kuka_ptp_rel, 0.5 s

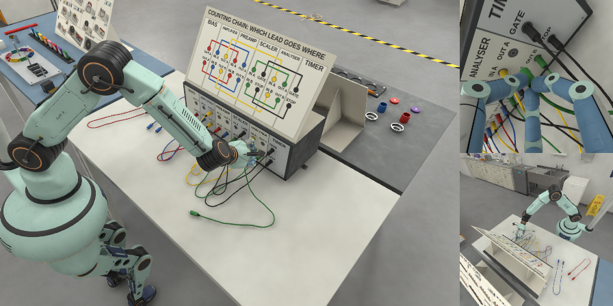R joints 55 36 101 87 47 54, 471 -406 133, 77 6 -63, -63 -3 -78, 7, tips 0 -20 146, 7 -2 141, -8 -2 141. Torso joints 280. Base. Camera -142 -852 925, 52 46 -72, 66 -75 0

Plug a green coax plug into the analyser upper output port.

PTP_REL {A1 -3.12, A2 -0.09, A3 0.30, A4 4.73, A5 -4.75, A6 0.16}
GRIP(8.8)
